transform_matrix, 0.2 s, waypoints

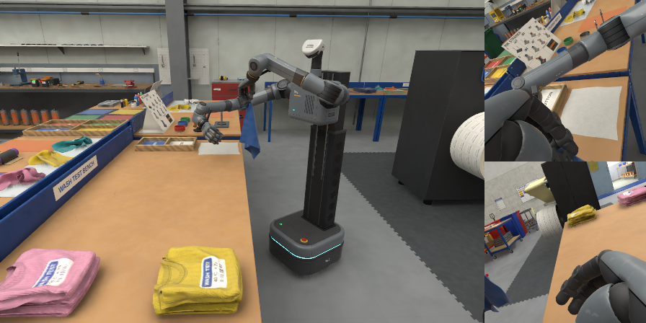R 619 -139 150, -56 65 -51, 74 67 4, 33, tips 17 22 124, 26 71 125, 6 72 125, -15 72 121. L 514 -13 364, -17 -2 -99, -16 99 0, 0, tips 15 -47 120, 24 -55 124, 6 -56 124, -13 -51 121. Base. Camera 1422 1278 606, -52 -78 -35, -83 55 1
right matrix: -0.370 0.740 -0.562 0.619 0.358 0.672 0.649 -0.139 0.857 0.038 -0.513 0.150; gripper: 0.033; thumb: 0.017 0.022 0.124; index: 0.026 0.071 0.125; middle: 0.006 0.072 0.125; ring: -0.015 0.072 0.121
left matrix: -0.972 -0.162 -0.168 0.514 -0.160 0.987 -0.023 -0.013 0.169 0.005 -0.986 0.364; gripper: 0.000; thumb: 0.015 -0.047 0.120; index: 0.024 -0.055 0.124; middle: 0.006 -0.056 0.124; ring: -0.013 -0.051 0.121
base: 0.000 0.000 0.000

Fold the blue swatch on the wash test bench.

right matrix: -0.362 0.711 -0.602 0.614 0.341 0.702 0.625 -0.118 0.868 0.021 -0.497 0.148; gripper: 0.032; thumb: 0.017 0.022 0.123; middle: 0.006 0.071 0.125
left matrix: -0.972 -0.161 -0.168 0.514 -0.160 0.987 -0.023 -0.013 0.169 0.005 -0.986 0.364; thumb: 0.021 -0.069 0.108; index: 0.023 -0.038 0.116; middle: 0.006 -0.048 0.120
